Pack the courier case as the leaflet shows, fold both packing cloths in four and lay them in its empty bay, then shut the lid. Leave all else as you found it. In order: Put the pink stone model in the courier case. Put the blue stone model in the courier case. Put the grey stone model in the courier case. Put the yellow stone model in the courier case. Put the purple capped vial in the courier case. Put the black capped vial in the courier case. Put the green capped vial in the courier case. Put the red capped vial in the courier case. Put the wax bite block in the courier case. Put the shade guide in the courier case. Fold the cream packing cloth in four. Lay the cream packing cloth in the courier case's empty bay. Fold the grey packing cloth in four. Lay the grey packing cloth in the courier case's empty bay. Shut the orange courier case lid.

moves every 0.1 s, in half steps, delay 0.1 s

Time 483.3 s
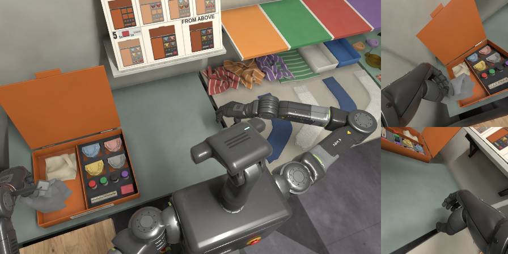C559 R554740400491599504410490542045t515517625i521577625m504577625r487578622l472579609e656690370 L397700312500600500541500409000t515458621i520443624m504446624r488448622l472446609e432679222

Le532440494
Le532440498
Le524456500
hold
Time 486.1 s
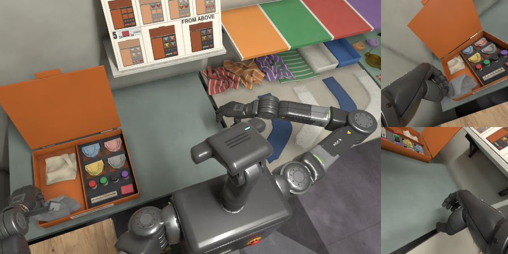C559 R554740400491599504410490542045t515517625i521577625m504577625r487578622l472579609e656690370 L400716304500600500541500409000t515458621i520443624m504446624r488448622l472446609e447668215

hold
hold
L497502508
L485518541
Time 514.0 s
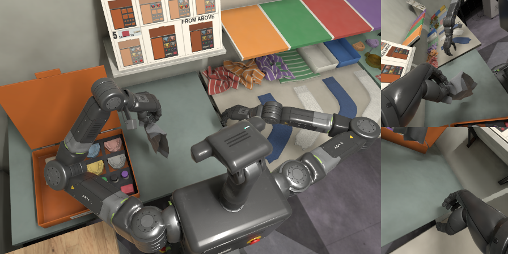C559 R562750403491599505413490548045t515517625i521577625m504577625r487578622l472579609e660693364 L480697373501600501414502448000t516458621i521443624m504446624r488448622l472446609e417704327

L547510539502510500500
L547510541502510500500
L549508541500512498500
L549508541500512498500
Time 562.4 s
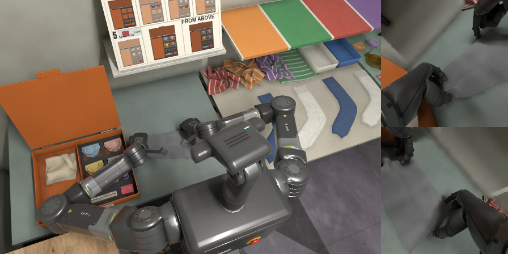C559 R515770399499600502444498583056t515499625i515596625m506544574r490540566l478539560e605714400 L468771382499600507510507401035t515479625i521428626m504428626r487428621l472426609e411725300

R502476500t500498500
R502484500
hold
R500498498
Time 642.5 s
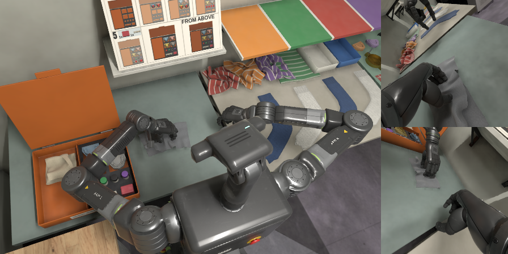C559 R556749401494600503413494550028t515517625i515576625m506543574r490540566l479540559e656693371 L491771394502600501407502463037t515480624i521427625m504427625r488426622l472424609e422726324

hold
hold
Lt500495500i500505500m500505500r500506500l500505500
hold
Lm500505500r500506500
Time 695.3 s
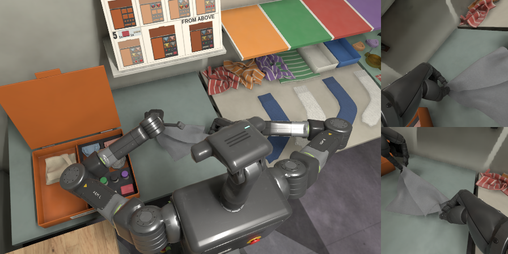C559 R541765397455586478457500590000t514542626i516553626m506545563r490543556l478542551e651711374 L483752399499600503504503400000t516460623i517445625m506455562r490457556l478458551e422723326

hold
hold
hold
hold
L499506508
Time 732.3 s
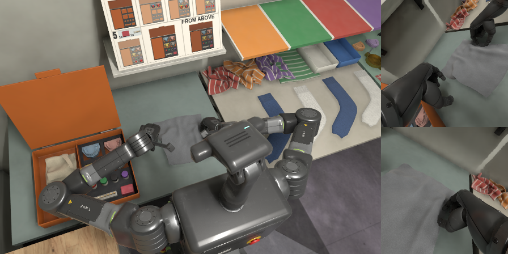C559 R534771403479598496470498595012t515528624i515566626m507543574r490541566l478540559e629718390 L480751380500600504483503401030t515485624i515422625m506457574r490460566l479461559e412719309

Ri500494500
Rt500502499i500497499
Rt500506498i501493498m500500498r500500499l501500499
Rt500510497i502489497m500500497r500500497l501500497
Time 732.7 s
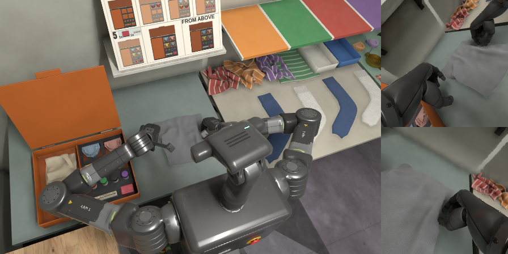C559 R534771403479598496470498595005t516532624i515561626m507543574r490541566l478540559e629718389 L480751380500600504483504401030t515485624i515422625m506457574r490460566l479461559e412719309

Rt500511497i502490497
Rm500500497r500500497
Rm500500497r500500497l500500498
Rm500500497l501501498 L500498498
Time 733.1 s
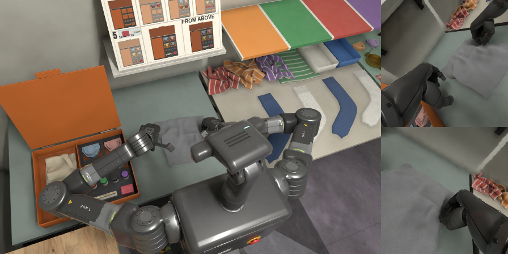C559 R534772403479598496470498595000t516538622i517553623m507543571r490540563l479540556e629718389 L480751380500600504483504401030t515485624i515422625m506457574r490460566l479461559e412719309

Rm500500497r500500497l501501498
Ri500495499m500500497r500500497l500501498
Rm500500497l500500498
Rm500500497r500501497l500500498
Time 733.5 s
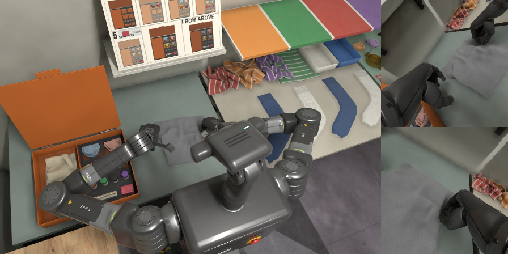C559 R534772403479598496470498595000t516538622i517553624m507543567r490540559l479541553e629718389 L480751380500600504483504401030t515485624i515422625m506457574r490460566l479461559e412719309

Rt500507499i501494498m500500497l500501498
Rm500501498
Rm500501498r500501499
Rt500508498i501493498
Rm500501499r499501499
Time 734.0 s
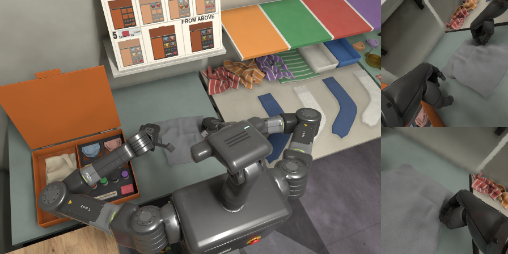C559 R534771403479598496470498595000t516539623i517554624m507544563r490542557l478542551e629718389 L480751380500600504483504401030t515485624i515422625m506457574r490460566l479461559e412719309

Ri501492497r499501499
Rt501508497i502491497
Rr500501499
hold
R502498498
R502496498
R500494498t500509497
R500492500
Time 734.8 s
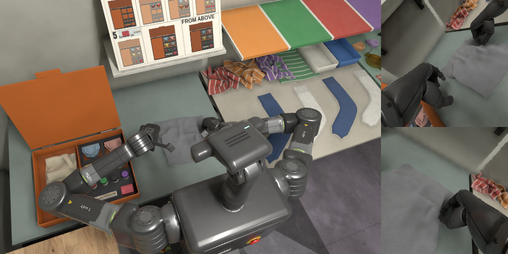C559 R534771403479598496470498595000t516539623i517553625m507545563r490543556l478542551e630718389 L480751380500600504483503401030t515485624i515422625m506457574r490460566l479461559e412719309

R500492500
hold
hold
R502496500
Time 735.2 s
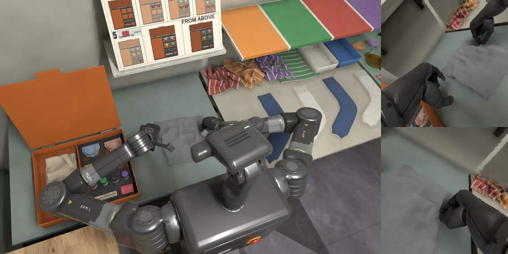C559 R534770403479598496470498595000t515539623i517553625m507545563r490543556l478542551e630717390 L480751380500600504483504401030t515485624i515422625m506457574r490460566l479461559e412719309

R512496503
R522496505
R526496506
R528494508
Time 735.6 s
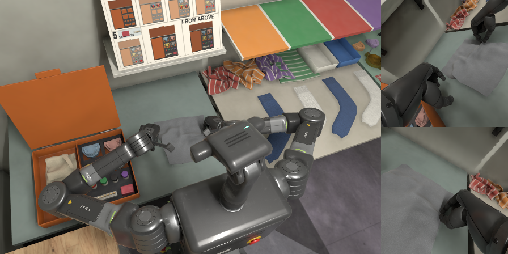C559 R537770404479598496470498595000t515539623i517553625m507545563r490543556l478542551e632716389 L480751380500600504483504401030t515485624i515422625m506457574r490460566l479461559e412719309

R526494508
R526494508
R528494508
R526494508
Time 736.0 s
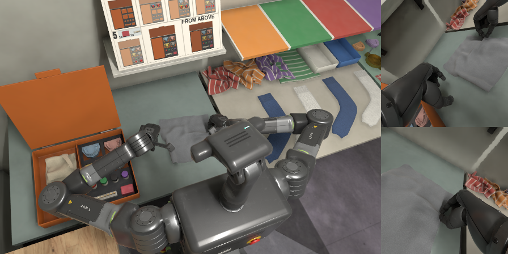C559 R542769406479598496470498595000t515539623i517553625m507545563r490543556l478542551e638714385 L480751380500600504483504401030t515485624i515422625m506457574r490460566l479461559e412719309

R528494508
R526494508
R516496503
R506498500
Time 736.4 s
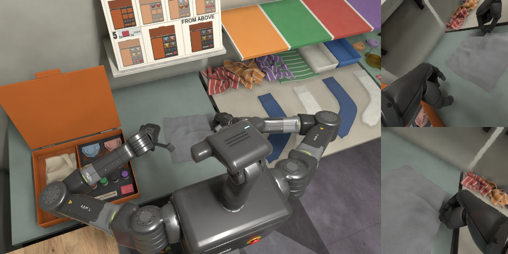C559 R548768408479598496470498595000t515539623i517553625m507545563r490543556l478542551e643711382 L480751380500600504483504401030t515485624i515422625m506457574r490460566l479461559e412719309

hold
hold
L509508509500492496500t500497500i500503500
L519520519500486494500i500504500
L524524524499482492500t500492499i500508499m500500498r500500498l500500498
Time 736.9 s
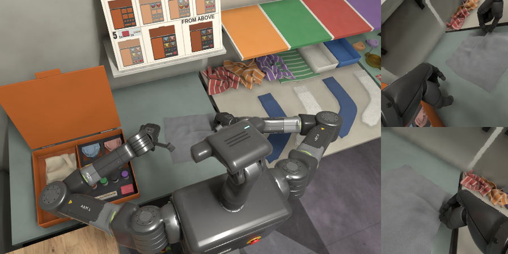C559 R548768408479598496470498595000t515539623i517553625m507545563r490543556l478542551e644711381 L481752381501600504485504401030t515485624i515423625m506457574r490460566l479461559e412720310

L522524524499482492500t500499500i500501500m500499500r500501500l500501500
L523524522501482492500i500499500r500500501l500500501
L523522522503482492500m500500501r500500501
L523522522501482490500t500501500
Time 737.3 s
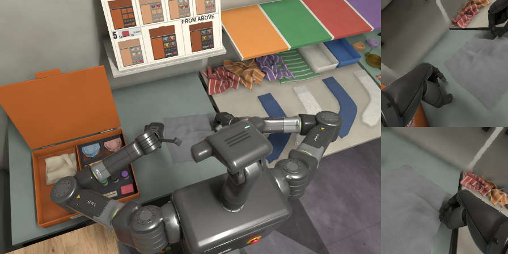C559 R548768408479598496470498595000t515539623i517553625m507545563r490543556l478542551e644711381 L486757386506600503499504400024t515481624i515426625m506456574r490460566l479461559e417726315

L523522522501484490500
L521522521501484492500
L521520521501484492500
L519518519500486494500
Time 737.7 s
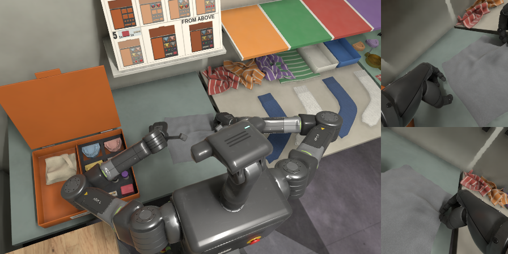C559 R548768408479598496470498595000t515539623i517553625m507545563r490543556l478542551e644711381 L491762391513599505511503401026t515482624i515425625m506457574r490460566l479461560e423732320

L515516515500488496500
L509514509
L504512502
L500510498
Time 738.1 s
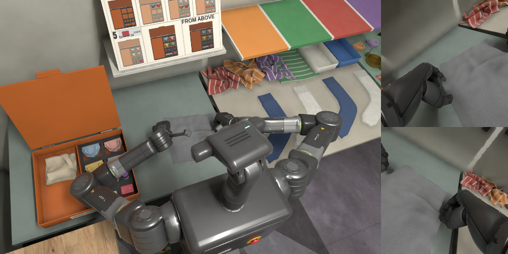C559 R548768408479598496470498595000t515539623i517553625m507545563r490543556l478542551e644711381 L494766395515599506520503402026t515482624i515425625m506457574r490460566l479461560e427736323

L500510498
L500510498
L500510498
L500510498e496498498
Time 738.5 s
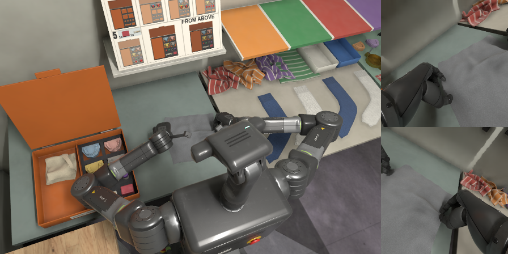C559 R548768408479598496470498595000t515539623i517553625m507545563r490543556l478542551e644711381 L495769395515599506520503402026t515482624i515425625m506457574r490460566l479461560e427737322

L500510500
L498508500
L500508500
L500506500
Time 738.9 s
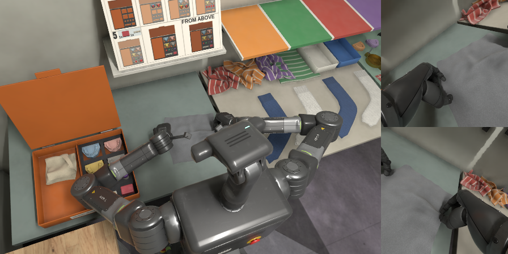C559 R548768408479598496470498595000t515539623i517553625m507545563r490543556l478542551e644711381 L495771395515599506520503402026t515482624i515425625m506457574r490460566l479461560e427737322

hold
hold
Lt500497500i500502500
Lt500495500i500505500
hold
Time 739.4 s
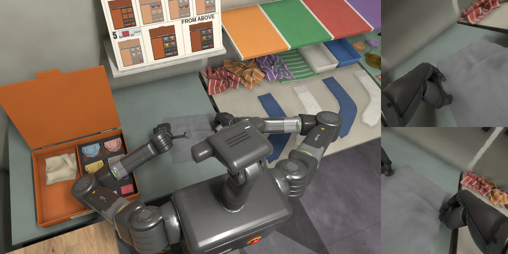C559 R548768408479598496470498595000t515539623i517553625m507545563r490543556l478542551e644711381 L495771395516599506520503402025t515482624i515426625m506457574r490460566l479461560e428737322

Li500505500
Lt500496500i500504500
hold
Lt500496500
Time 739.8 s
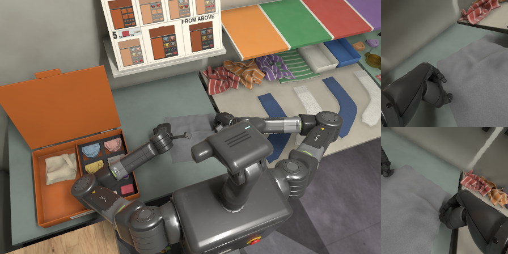C559 R548768408479598496470498595000t515539623i517553625m507545563r490543556l478542551e644711381 L495771395516599506520503402019t515479624i515431625m506457574r490460566l479461560e428737322

hold
Lt500494500i500504500
Lt500490500i500505500
Lt499491500i500505500
Lt499496500i500505500
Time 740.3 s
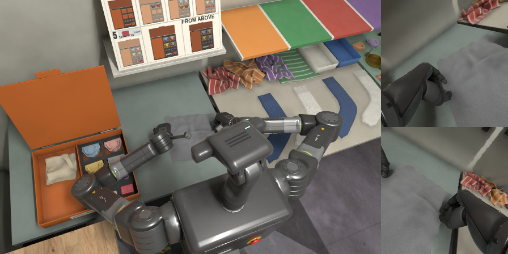C559 R548768408479598496470498595000t515539623i517553625m507545563r490543556l478542551e644711381 L495771395516599506520503402010t516471624i516436626m506457574r490460566l479461560e428737322

Lt499497500
Lt499498499i500504499l500500499
Lt500493498i501508497m500500498r500500498l500500498
Lt500490497i502511496m500500497r500500497l501500497
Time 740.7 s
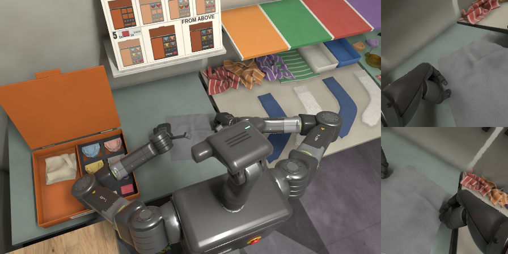C559 R548768408479598496470498595000t515539623i517553625m507545563r490543556l478542551e644711381 L495771395516599506520503402003t516467624i516441625m506457574r490460566l479461560e428737322

Lm500500497r500500497
Lm500500497r500500497l501499497
Lm500500497r500500497
Lm500500497r500500497l500500498
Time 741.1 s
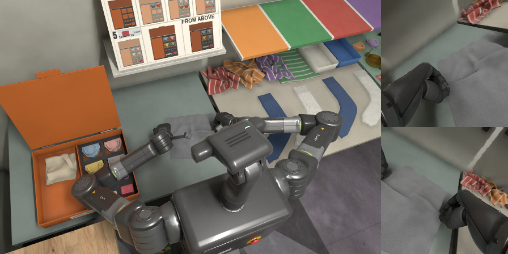C559 R548768408479598496470498595000t515539623i517553625m507545563r490543556l478542551e644711381 L495772395515599506520503402000t516462622i517446623m506457570r490460562l479460556e428737322

Lm500500497r500500497l500500498
Lm500500497l500500498
Lm500500497r500499497l500499498
Lm500500497l500499498
Lm500500497l500499498
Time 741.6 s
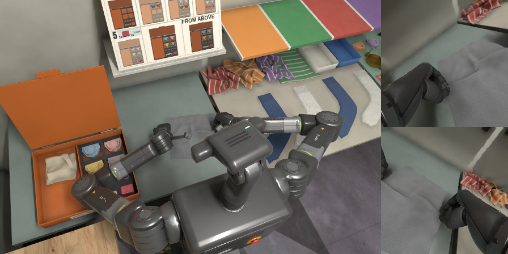C559 R548768408479598496470498595000t515539623i517553625m507545563r490543556l478542551e644711381 L495772395515599506520503402000t516462622i517446623m506456566r490460559l479460553e428737322

Lm500499498r500499498
Ll500499499
Lm500499499r499499499
L498500498r499498499
L498498498
L498496498
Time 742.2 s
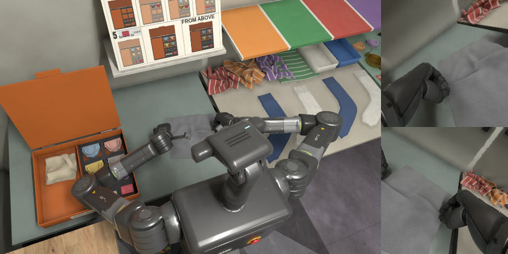C559 R548768408479598496470498595000t515539623i517553625m507545563r490543556l478542551e644711381 L495772395515599506520503402000t516462622i517446623m506455563r490458556l478458551e428737322

L500494498
L500492498t500495499
L500490498
L498488498
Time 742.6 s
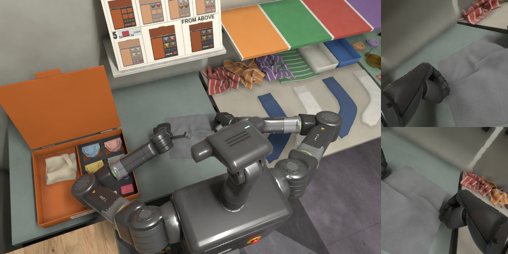C559 R548768408479598496470498595000t515539623i517553625m507545563r490543556l478542551e644711381 L495771395515599506520503402000t516461622i517446623m506455563r490457556l478458551e428737322

L498488498i501505499
L500486498
L500488498t500495498i501506498
L500492500t500494498i500506498
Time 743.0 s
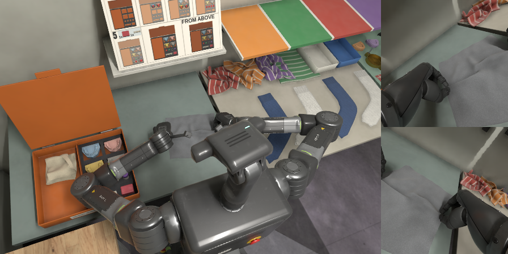C559 R548768408479598496470498595000t515539623i517553625m507545563r490543556l478542551e644711381 L495768395515599506520503402000t516462623i517447624m506455563r490457556l478458551e427736322

hold
hold
L498498498i501506498
Lt500493498
hold
hold
L498498498
Li501507498
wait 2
Lt500492498
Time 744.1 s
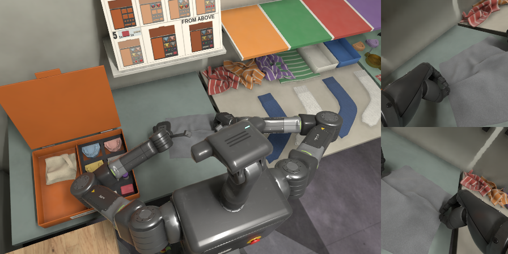C559 R548768408479598496470498595000t515539623i517553625m507545563r490543556l478542551e644711381 L495768395515599506520503402000t516462623i517447624m506455563r490457556l478458551e427736323

R498494496 L498494496i501507497
R496484496500498500500 L496486494t500491497
R492478493 L493480489502498498500i501508497
R493476491500498500500 L493478487
R493478491500496500500 L493480487500498500500
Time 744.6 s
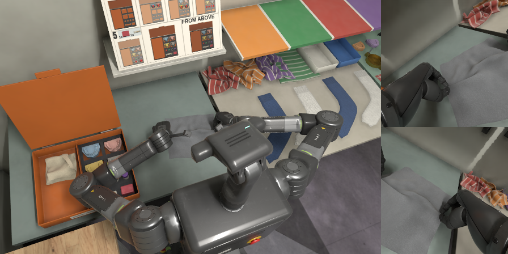C559 R548766407479598496469498595000t515539623i517553625m507545563r490543556l478542551e644710382 L494765394516599507520503402000t516462623i517447624m506455563r490457556l478458551e426735322

R493478491 L493478489
R492478493e495488508 L493478489500498500500
R492476493500498500500 L493478489
R492476493 L493480489
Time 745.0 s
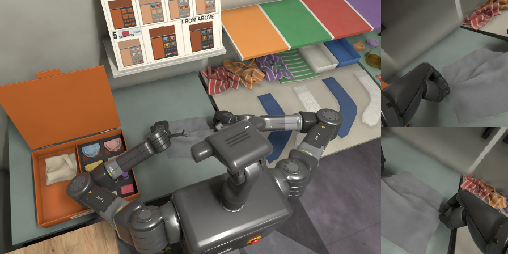C559 R546761406479598495468498595000t515539623i517553625m507545563r490543556l478542551e643708383 L493761392516599507521503402000t516462623i517447624m506455563r490457556l478458551e425733321

R493478491500496500500 L493480489500498500500
R492478493 L495478490
R492476493 L495478490
R492476493500498500500 L493478487498498500500
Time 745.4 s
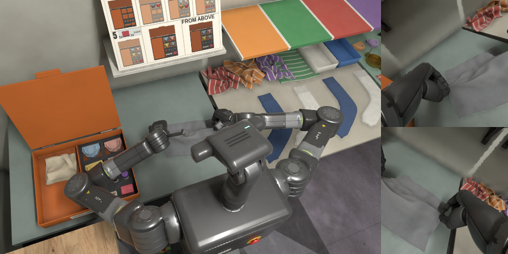C559 R545757405479598495466498594000t515539623i517553625m507545563r490543556l478542551e642706384 L491757390516598507523504403000t516462623i517447624m506455563r490457556l478458551e424732321

R493476489500496500500 L491476483
R493474487 L491474483500498500500
R491472487500498498500 L491474483
R491472489500498498500 L493474484500498500500
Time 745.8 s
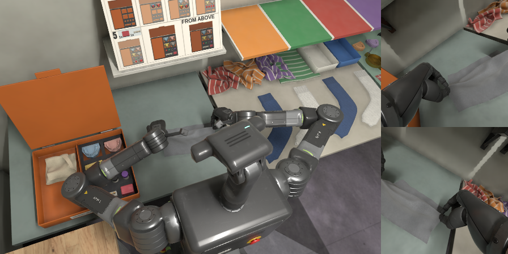C559 R543752403480598494464498593000t515539623i517553625m507545563r490543556l478542551e641705385 L490752388516599507524503403000t516462623i517447624m506455563r490457556l478458551e422730321

R491472487500496500500 L493474484e490482501
R491474487 L493474484500498500500
R491474487500498500500 L491474483
R491472485500496500500 L491472485500498500500
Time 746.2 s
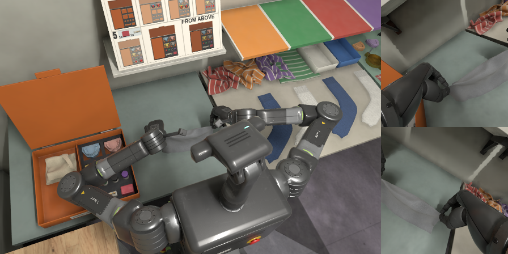C559 R541746401480598494462498593000t515539623i517553625m507545563r490543556l478542551e639703387 L488747384516599507525503403000t516462623i517447624m506455563r490457556l478458551e420727320

R491472487 L491472483
R491472489500498500500 L493472484500498500500
R489472487500498500500 L493474484
R491472487500496500500 L491474483500498500500
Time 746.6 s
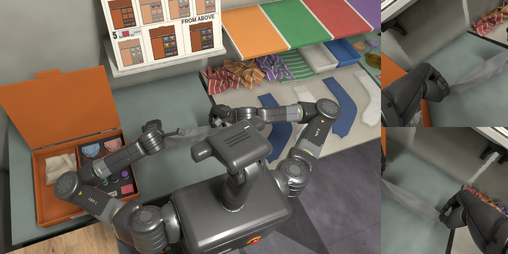C559 R539741398480598494460498592000t515539623i517553625m507545563r490543556l478542551e637701389 L486742381516598508527503404000t516462623i517447624m506455563r490457556l478458551e418724320

R491474487 L491474481
R493478489 L493478485500498500500
R496488494 L497488492
hold
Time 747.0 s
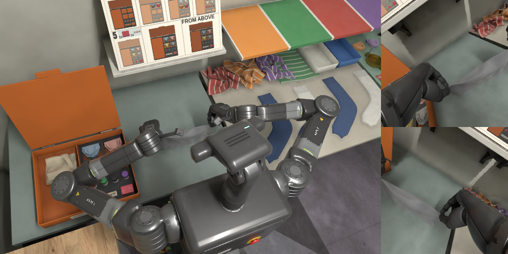C559 R537736396480598493459498591000t515539623i517553625m507545563r490543556l478542551e635699391 L485737378515598508528503404000t516462623i517447624m506455563r490457556l478458551e417721319

hold
R500498498
hold
hold
